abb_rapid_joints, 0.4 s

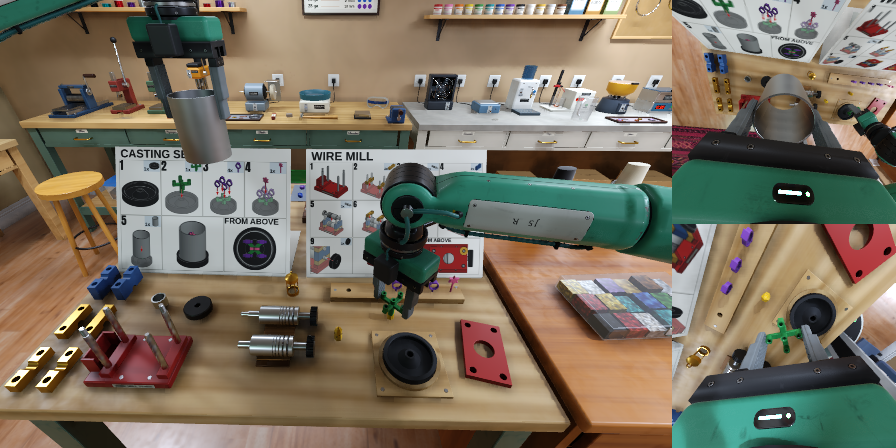R joints 100 28 -92 109 -81 90 -58, 512 -57 966, 0 0 -100, -66 -75 0, 51. L joints 131 36 -104 74 -62 109 -142, 615 273 1255, 1 0 -100, 0 -100 0, 76. Torso joints 556. Base. Camera 145 9 1366, 83 8 -55, 9 -100 0
T_ROB_R: MoveAbsJ [99.8,27.9,-92.2,108.9,-81.5,89.5,-58.0], vmax, fine, tool0;
T_ROB_R: g_MoveTo 51.0;
T_ROB_L: MoveAbsJ [131.1,36.4,-103.9,73.6,-61.8,109.1,-141.9], vmax, fine, tool0;
T_ROB_L: g_MoveTo 75.5;
Set_torso [556.0];
Set_base [0.0,0.0,0.0];

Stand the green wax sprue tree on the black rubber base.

T_ROB_R: MoveAbsJ [98.6,34.5,-94.2,119.6,-83.4,87.5,-54.1], vmax, fine, tool0;
T_ROB_R: g_MoveTo 41.0;
T_ROB_L: MoveAbsJ [131.1,36.3,-103.8,73.4,-61.8,109.2,-142.0], vmax, fine, tool0;
T_ROB_L: g_MoveTo 65.4;
Set_base [0.0,-0.1,0.0];
